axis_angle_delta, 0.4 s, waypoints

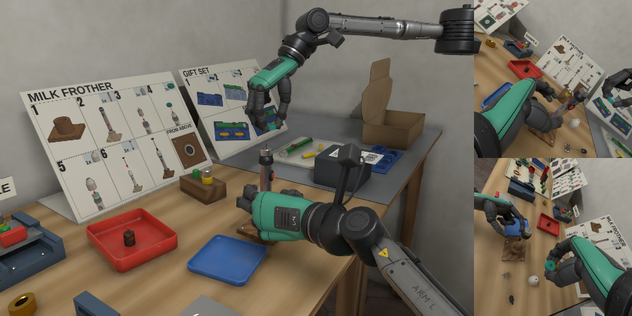R 581 -62 191, 1 0 -100, 48 88 0, 17, tips 15 29 125, 24 61 125, 6 61 125, -10 43 56, -22 41 51. L 503 65 101, 59 -77 -24, -80 -60 -4, 40, tips 15 -19 124, 24 -75 126, 6 -74 125, -10 -40 66, -21 -39 59. Base. Camera 196 570 383, 56 -75 -34, -81 -59 -2

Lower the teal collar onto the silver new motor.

right position: -1.4 2.3 1.1; rotation: 0.00 0.02 -1.00 3.7; gripper: 0.2; thumb: 0.2 1.7 -0.5; index: -0.2 -1.2 -0.4; middle: 0.0 -0.6 -0.2; ring: 0.0 0.0 0.0; little: 0.1 -0.1 0.1
left position: 1.7 -2.1 -0.9; rotation: -0.80 -0.19 0.56 3.7; thumb: 0.0 0.0 0.0; ring: 0.0 0.0 -0.1; little: 0.0 0.0 0.0
